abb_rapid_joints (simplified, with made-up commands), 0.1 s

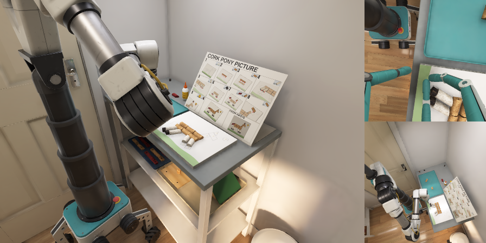R joints -1 52 -46 141 33 -97 93, 272 -212 53, 0 0 -100, 87 -50 0, 25, tips 0 -38 200, 8 10 203, -4 5 200. Torso joints 545. Base. Camera -180 -805 532, 61 57 -55, 68 -73 0
MoveAbsJ [-0.8,51.7,-45.6,141.1,32.9,-97.3,93.5], v10, fine, tool0;
g_MoveTo 25.1;
Set_thumb [0.0,-38.2,199.9];
Set_index [7.7,9.9,202.6];
Set_middle [-3.9,4.9,200.3];
Set_torso [545.0];
Set_base [0.0,0.0,0.0];

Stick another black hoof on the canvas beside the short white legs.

MoveAbsJ [8.9,47.8,-50.6,138.6,36.6,-101.1,80.6], v400, fine, tool0;
g_MoveTo 24.9;
Set_thumb [0.0,-38.1,199.9];
Set_index [7.2,10.2,202.5];
Set_middle [-3.6,4.8,200.3];
Set_base [-0.1,0.1,0.0];
